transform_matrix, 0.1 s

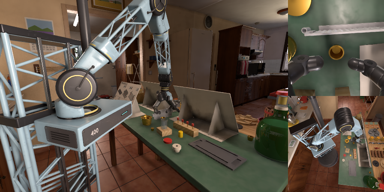R 256 582 865, -7 7 -100, 72 69 -1, 43, tips 0 -34 158, 30 120 161, 0 32 160, -30 122 159. Base. Camera 493 -394 1210, -36 91 -21, 93 36 -3
matrix: -0.691 0.719 -0.072 0.256 0.716 0.695 0.067 0.582 0.098 -0.005 -0.995 0.865; gripper: 0.043; thumb: 0.000 -0.034 0.158; index: 0.030 0.120 0.161; middle: 0.000 0.032 0.160; ring: -0.030 0.122 0.159
base: 0.000 0.000 0.000

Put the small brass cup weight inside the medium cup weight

matrix: -0.687 0.723 -0.072 0.256 0.719 0.691 0.075 0.583 0.104 0.000 -0.995 0.862; gripper: 0.044; thumb: 0.000 -0.035 0.158; index: 0.030 0.125 0.157; middle: 0.000 0.032 0.161; ring: -0.030 0.126 0.156
